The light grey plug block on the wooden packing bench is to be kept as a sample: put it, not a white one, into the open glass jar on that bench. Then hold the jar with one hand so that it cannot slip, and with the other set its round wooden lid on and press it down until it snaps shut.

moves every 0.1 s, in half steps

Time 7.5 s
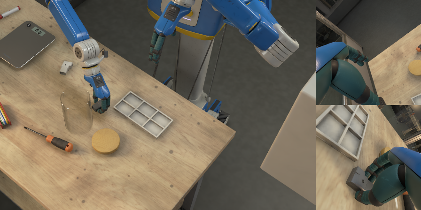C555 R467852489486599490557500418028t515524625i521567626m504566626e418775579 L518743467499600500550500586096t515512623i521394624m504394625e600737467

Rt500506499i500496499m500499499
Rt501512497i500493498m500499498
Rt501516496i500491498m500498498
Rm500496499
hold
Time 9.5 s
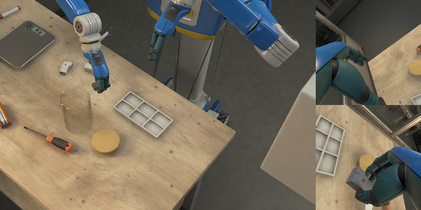C555 R468820491491600500540503408026t515525624i520567625m504566625e418755581 L518743467499600500550500586096t515512623i521394624m504394625e600737467

R493442502508526492500
R493448502508526492500
R492456500508526494500
R492466498510528494500
R493474496509528496500
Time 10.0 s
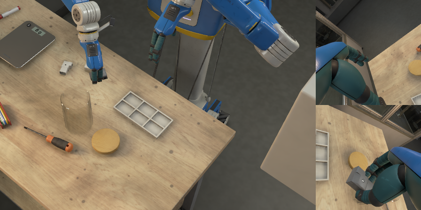C555 R466809491497600507520508402026t515525624i520567625m504566625e418749581 L518743467499600500550500586096t515512623i521394624m504394625e600737467

R492478492509528498500
R490480489508526500500
R488480484506528500500
R486482482506528500500
R485484480508528500500
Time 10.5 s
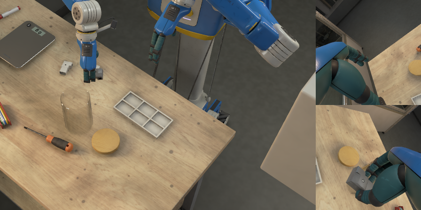C555 R463803487503599516493516402026t515525624i520567625m504566625e420746576 L518743467499600500550500586096t515512623i521394624m504394625e600737467

R483486479508528500500
R481488477506526500500
R480490474506526500500
R482492475509528498500
R481494477509528498500
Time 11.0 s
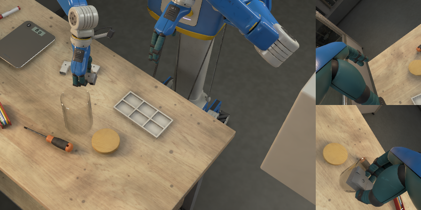C555 R458801481509597522469524408026t515525624i520567625m504566625e423745568 L518743467499600500550500586096t515512623i521394624m504394625e600737467

R481496479506528500500
R483500479506528500500
R483504479505528497500
R483508479505528497500
R485512480505526497500
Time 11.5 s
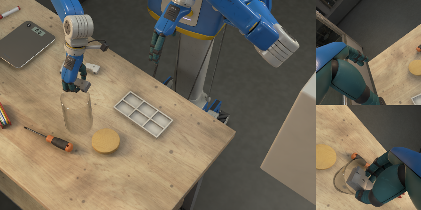C555 R454802474517595524447530420026t515525624i520567625m504566625e427745561 L518743467499600500550500586096t515512623i521394624m504394625e600737467

R485514480505524497500
R486514482503520497500
R487512486502516499500
R490508491502514499500
R495504495501510498500
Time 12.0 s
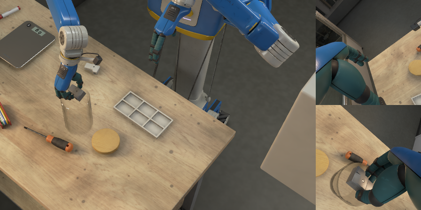C555 R450806469524594525435534432026t515525624i520567625m504566625e429748556 L518743467499600500550500586096t515512623i521394624m504394625e600737467

R499502498500504500500
hold
hold
hold
R501496504498500501500
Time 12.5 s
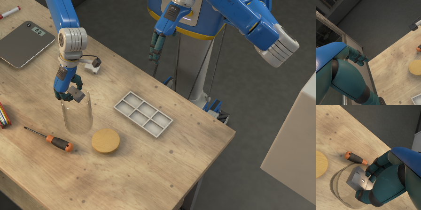C555 R450807469524594524434534433026t515525624i520567625m504566625e430748555 L518743467499600500550500586096t515512623i521394624m504394625e600737467

R503496505495500503500
R505496505492500506500
R505498505492500508500
R505500505491500512500
R505502503489500512500
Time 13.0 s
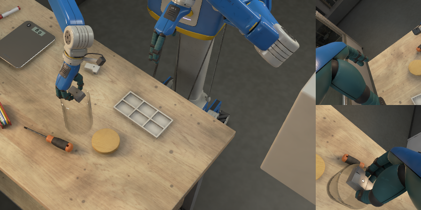C555 R450807469517597517432524431026t515525624i520567625m504566625e428747557 L518743467499600500550500586096t515512623i521394624m504394625e600737467

R505504503489500512500
R505506505489500512500t500513497i500491498
R505508505489500512500
R503508503489500510500
R503514503492500508500
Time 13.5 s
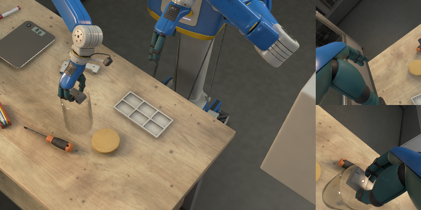C555 R451810469508599507430511429026t515525624i521566625m504566625e427747559 L518743467499600500550500586096t515512623i521394624m504394625e600737467

R503520505492500506500
R503520505495500505500
R499514502497500505500t500510498i500494499m500497499
R501506502t500503500i500498500m500499500
Rt500499500i500501500m500501500
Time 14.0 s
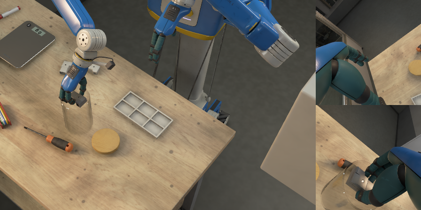C555 R451814469504600504430506429027t514524625i521567626m504566625e427749559 L518743467499600500550500586096t515512623i521394624m504394625e600737467

Rt500497500i500503500m500503500
Rt500496500i500505500m500505500
Rt501496500i500505500m500506500
Rt501498500
hold
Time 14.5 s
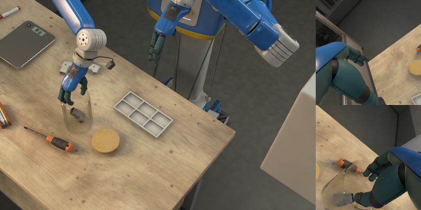C555 R451814470504600504430506429038t515520625i521573626m504573625e427749559 L518743467499600500551500586096t515512623i521394624m504394625e600737467

hold
hold
hold
hold
R499478502497500497500 L499510498500502500500e508498502
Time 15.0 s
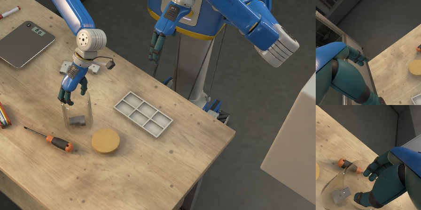C555 R451814470504600504430506429038t515520625i521573626m504573625e427749559 L518743467499600500551500586096t515512623i521394624m504394625e600737467

R499460504495502497500 L496526493500504500500e522498504
R497448505491502494500 L493542488500506500500e530498506
R494452509490502491500t500496500i500504500m500504500 L489552485499510502500e526508503
R486468515485502488500 L485564480499512502500e518528494
R479488524480502482500t500496500i500504500m500504500 L479574476500512500500e509538490
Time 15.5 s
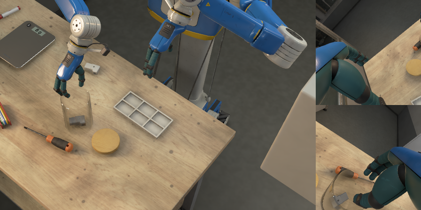C555 R449804471512599493429504430045t515517625i521577626m504577625e424746566 L515757463499600500557500582096t515512623i521394624m504394625e606739468

R471500534476502479500t500495500i500505500m500505500 L475576477500512500500
R465498540476502479500t500495500i500505500 L473572478500512500500
R461498546476502479500t500493500i500506500m500506500 L472570480498512501500
R463498546476502479500t500495500 L474570481498512501500
R468500543476504481500t500493500i500507500m500507500 L474568481500514500500
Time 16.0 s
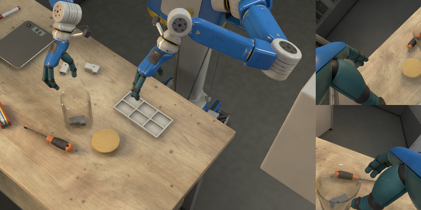C555 R440804480530591472428502431060t515509625i521584626m504584625e417749589 L508777456499600500566500575096t515512623i521394624m504394625e606750465

R474500535476504481500i500505500 L471566478500512500500
R480504528476502479500t500493500i500507500m500507500 L462566478499512502500
R484508521476502479500t500494500i500506500m500506500 L455564482499512502500
R487516519476502481500t500492500i500507500m500507500 L450562485500512500500
R487524519476502479500t500494500i500506500m500506500 L447560488500512500500
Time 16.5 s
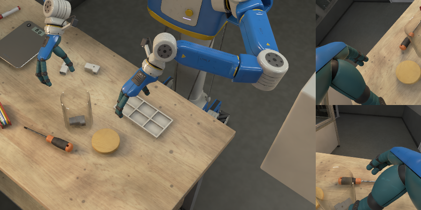C555 R435806486544577453427500432082t515498625i521595626m504595625e416753605 L496794451500600501574500567096t515512623i521394624m504394625e599760463

R487532517476502479500t500493500i500506500m500507500 L445560490499512502500
R490536516476504479500t500494500i500505500m500507500e502520517 L444562494499512502500e453530498
R495540513476504481500t501494499i500506499m500507500e499546520 L447562497499512502500
R497540510476502481500t501495499i500505499m500506500e499580527 L453562498498512501500e477512502
R500544508476502479500t500496499e503604530 L461566500498510501500e464542505
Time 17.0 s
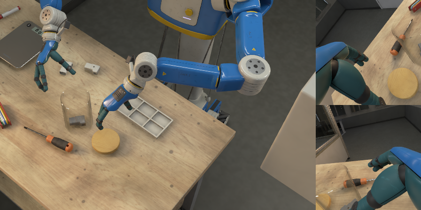C555 R433816489555556438425500434096t515489623i521604625m504605626e416763613 L482811449499600500581501558096t515512623i521394624m504394625e588766462

R503542503476502479500e510612523 L468566502500506500500
R505540495476504481500e519624521 L474568504
R508540492479504484500e526620513 L481564503
R513536491483504485500e531610508 L487558503
R513528491485502488500 L491546502
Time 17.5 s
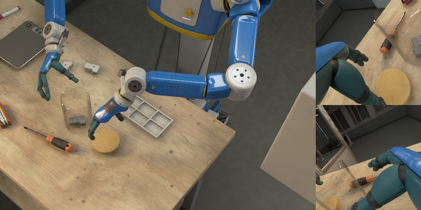C555 R435826487561535429424500435096t515487623i521604625m504606626e421792618 L476828450500600501582500557096t515512623i521394624m504394625e581778464

R510522492488502491500 L495532503
R510514494491502494500 L499524502
R507506498 L501512502
hold
hold
hold
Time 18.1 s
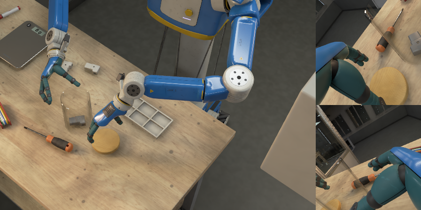C555 R436828486561529426423500436096t515487623i521604625m504606626e425802618 L475833450499600501582500557096t515512623i521394624m504394625e580781465

hold
R504498499 L504496501
R504496499 L506494502
R504496499
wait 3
Ri500503499
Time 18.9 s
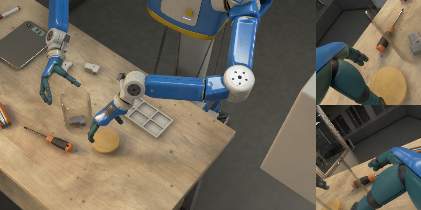C555 R436828485561529426423500436096t515487623i521604625m504606626e425802618 L475833450499600501582500557096t515512623i521394624m504394625e580781465

Rt500495498i500509496m500503498
Rt500487494i500516492m500511494
Rt500481488i500520487m500518488
Rt500482487i500519486m500519486
Rt498489490i500512490
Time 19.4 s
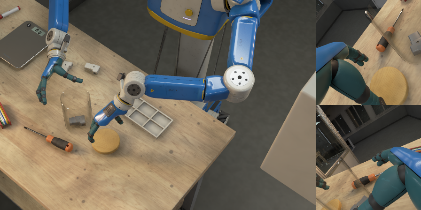C555 R436828485561529426423500436096t515469612i521624614m504624614e425802618 L475833450499600501582500557096t515512623i521394624m504394625e580781465

Ri500506493m501507494
Rt498498497i500502497
Rt501499498
Li500499500
Lt500505498i500493497m500497498
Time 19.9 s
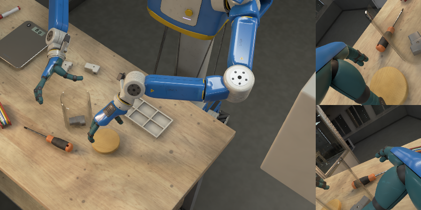C555 R436828485561529426423500436096t515464606i521630607m504631608e425802618 L475833450499600501582500557096t515512623i521394624m504394625e580781465

Lt500513494i500486493m500489494
Lt500519488i500480486m500485490
Lt500518487i500481486m500481486
Lt498511490i500488489
Lt499506494i500494494m500492493
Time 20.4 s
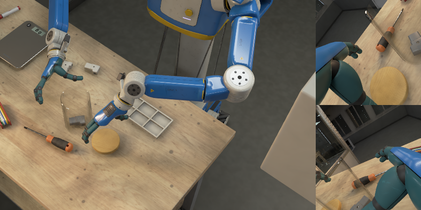C555 R436828485561529426423500436096t515464606i521630607m504631608e425802618 L475833450499600501582500557096t514535608i521371609m504372610e580781465

Lt500502497
hold
R506498500t500501502i500499501m500499501 Lm500499500
R510500492t500504503i500497502m500498501
R516502486t500503503i500498502
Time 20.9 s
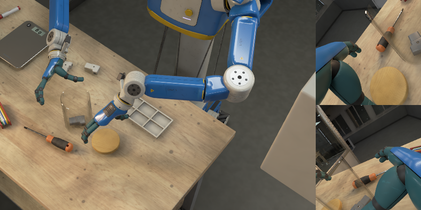C555 R437829484561529426423500436096t515466608i521628608m504629609e426803617 L475833450499600501582500557096t515536606i521370607m504369608e580781465

R522504477t500503502i500497502m500498501e512530478
R528508470t500500501m500498502e517542473
R534510465t500503503i500495504m500496504e521546466
R534510463t500503503i500497503m500496504e524544465
R532508465t500504503i500497503m500495504e526544465
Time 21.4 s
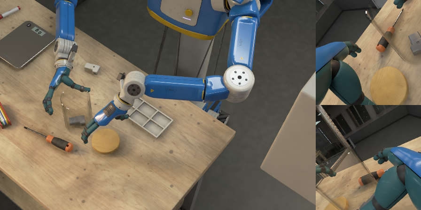C555 R444832476561529427423500436096t515470612i521623613m504625613e430813610 L475832450499600501582500557096t515536606i521370607m504369608e580781465

R529508468i500496503m500495504e527542468
R525506474t500502502i500495504m500495504e526536472 L502496501
R522506479t500498499i500495504m500495504e522530477
R518504486t500499499i500499500m500499500e519524482
R511500490t500506503i500496502m500497501e514516487
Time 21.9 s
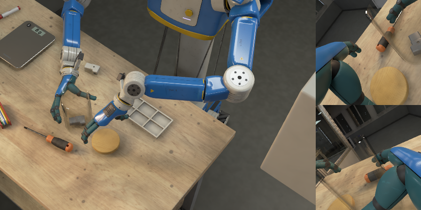C555 R449834470561529426423500436096t515471613i521618616m505618618e437822604 L475832450499600501582500557096t515536606i521370607m504369608e580781465

Rt500504502i500499501m500499501
R504498499
Rt500501501i500496503m500496503
Rt500503502i500495503m500495503
Rt500504502i500494503m500495503
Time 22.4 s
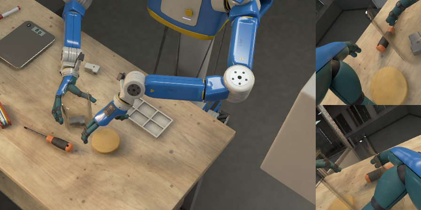C555 R450834469561529426423500436096t515477617i521613620m505613621e438823603 L475832450499600501582500557096t515536606i521370607m504369608e580781465

Rt500504503i500494503m500495503
Rt500504503m500495503
Ri501496502m500495502
Rt500504502i501497502m500495502
Rt500506503i500502499m500495501
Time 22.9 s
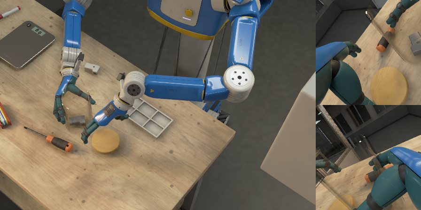C555 R449834469561529426423500436096t515483621i522608623m505606625e437823604 L475832450499600501582500557096t515536606i521370607m504369608e580781465

Rt500506503i500501499m500496500
Rt500505502m500495500
Rt501501500m500495500
Rm500495500
Rm500495500
Rt500504501i500497501m500499500
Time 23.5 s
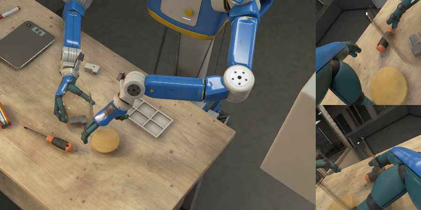C555 R449834469561529426423500436096t515485621i521607624m505598625e437823604 L475833450499600501582500557096t515536606i521370607m504369608e580781465

Rt500513504i500492503m500498501
Rt500520505i499488504m500494501
Rt500523504i499487503m500492500
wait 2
Ri500488503
hold
L504498501t500499501i500502501m500502501
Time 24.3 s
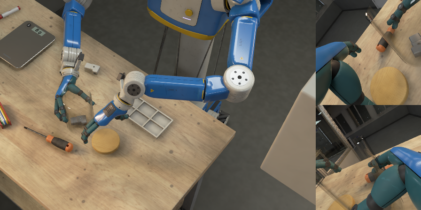C555 R450834469561529426423500436096t515487622i521604625m505598625e437823604 L475832450499600501582500557096t515536606i521370607m504369608e580781465

L502504501t500498502i500503502
L502510499i500503502m500503502
L502518501i500501501m500501500
L502526501t500492505i500505503m500503501
L502532501t500497504i500504504m500504504
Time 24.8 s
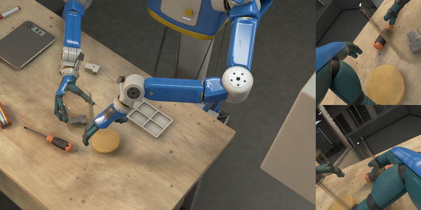C555 R450834469561529426423500436096t515487622i521605625m505598625e438823604 L475838450499600501582500557096t515531611i521375611m504373610e580783465

L502536499t500495505m500507507
L502536499t500499502i500503503m500503504
L502536501t500496503i500505504m500505504
L500528500i500506504m500505504
L502522499t500499501i500506504m500505504
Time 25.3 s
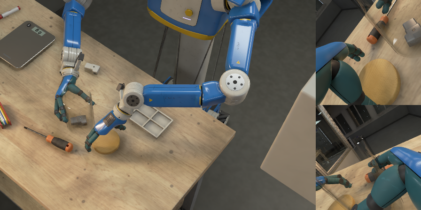C555 R450834469561529426423500436096t515487622i521604625m505598625e437823604 L475847450499600501582500557096t515526616i521382617m504381618e579788467

L502516501t500499500i500504503m500504503
L502512501t500498501
Lt500496502
L502500501t500496502i500503501m500502500
Lt500501500i500504502m500503502
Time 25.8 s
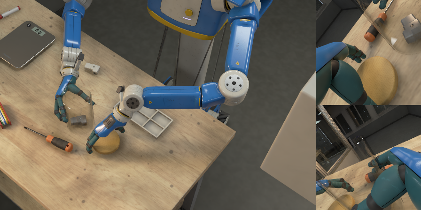C555 R450834469561529426423500436096t515487622i521605625m505598625e438823604 L475849450499600501582500557096t515522618i521386619m504385620e579790467

Lt500496502i500505503m500505503
Lt500496502m500505503
Li500504503m500506503
Lt500498501i500505502m500505502
Lt500496503i500506503m500505502
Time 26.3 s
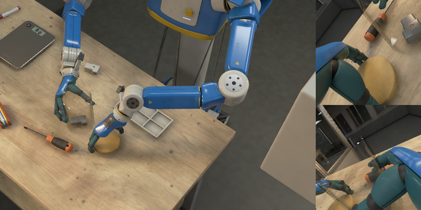C555 R450834469561529426423500436096t515487622i521605625m505598625e437822604 L475849450499600501582500557096t515518620i521394624m504393625e579790467

Lm500505501
Lt500495502m500505500
Lt500493502i500498499m500504499
Lm500505500
Lm500506500
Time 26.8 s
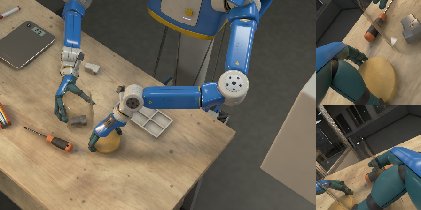C555 R450834469561529426423500436096t515487622i521605625m505598625e438823604 L475849450499600501582500557096t515511623i521394624m504400625e579790467

Lt500487503i500504502m500504501
Lt501474504i500513504m500507501
Lt501462502i500520504m500512500
Li499519503m500515500
Lt500464501i499520504m501516500
Lm501517500
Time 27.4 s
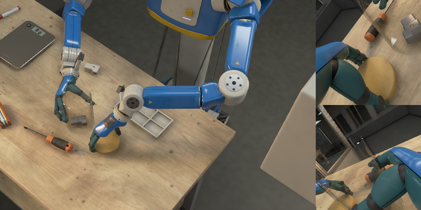C555 R450834469561529426423500436096t515487622i521605625m505598625e437822604 L475849450499600501582500557093t516506624i521397625m504399625e579790467

Lt500465501
hold
hold
L502490501
L502478501
L502460501e500474492
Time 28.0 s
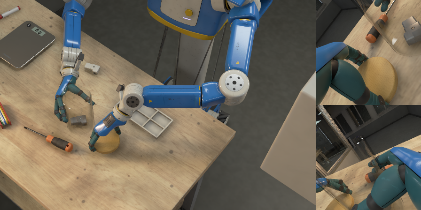C555 R450834469561529426423500436096t515487622i521605625m505598625e437823604 L475847450499600501582500557094t515506624i522396625m504399625e579789467

L502446501
L504436501
L504430501
L501428502
L502426501
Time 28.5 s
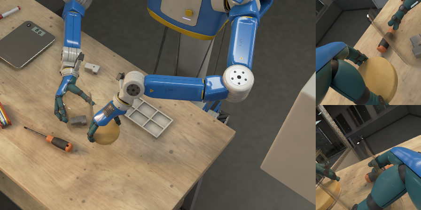C555 R450834469561529426423500436096t515488623i521605625m505598625e437823604 L475830450499600500582500557094t515506624i522396625m504399625e579781465

L501424502
L501422504
L498420506e491454496
L496420507e490458497
L491430510e484466500
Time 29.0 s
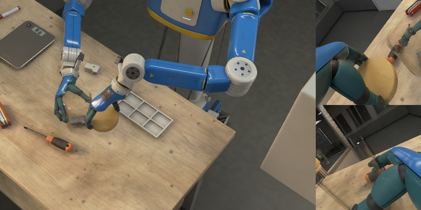C555 R450834469561529426423500436096t515488623i521605625m505598625e437822604 L473810451499600501582500557094t515506624i522396625m504399625e579770463

L486444515
L473458526
L458466537
L447476546
L444484548
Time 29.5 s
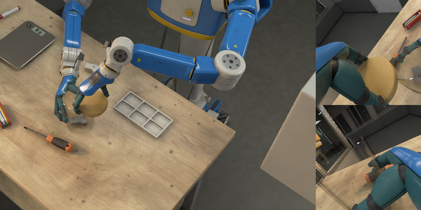C555 R450834469561529426423500436096t515488623i521605625m505598625e437823604 L463802459500600501582500557094t515506624i522396625m504399625e569765465

Rt500520504i500489503 L449496545
L457504540
L464510534
L470512529e469502515
L478512523e476502512
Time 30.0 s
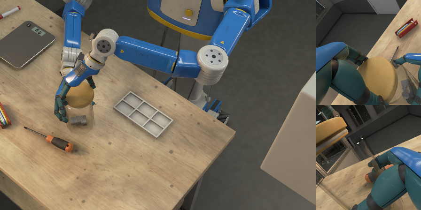C555 R450834469561529426423500436096t515487622i521604625m505598625e438823604 L452804468500600501582500557094t515506624i522396625m504399625e557765470

L485508517e481504510
L494504509e490504506
hold
Lt500466501i498521504
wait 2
L505498503501500502500
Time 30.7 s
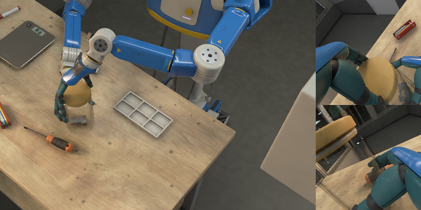C555 R450834469561529426423500436096t515487622i522604625m505598625e438822603 L450806470499600501582500557094t515506624i521396625m504399625e554766471

L507500504503500503500
L506502502
L504502501
L503504503
L503504503
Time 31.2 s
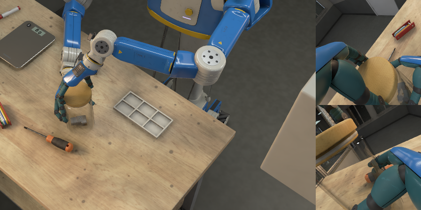C555 R450834469561529426423500436096t515487622i522604625m505598625e438822604 L450807470498600502582500557094t515506624i521396625m504399625e555767471

L504504501
L504504501
L504504501
Ri499491503m499493501 L504504501
L504502501
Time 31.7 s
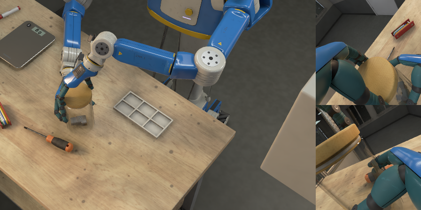C555 R450834469561529426423500436096t515487622i521603625m505598626e438822603 L451809470498600502582500557094t515506624i521396625m504399625e555768471

L504500501
Rm500491500
L502498501
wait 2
L502498501
hold
L500500500
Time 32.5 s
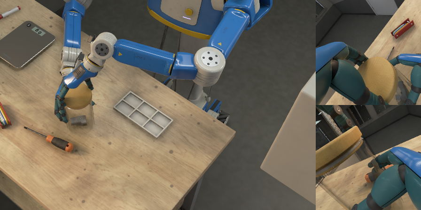C555 R450834469561529426423500436096t515488623i521603625m504599626e438822604 L450810470498600502582500557094t515506624i521396625m504399625e555769471

L502502501
L504502501t500467501i498521504m502517500
L504502501
hold
L504504501
L502506501
L504508501
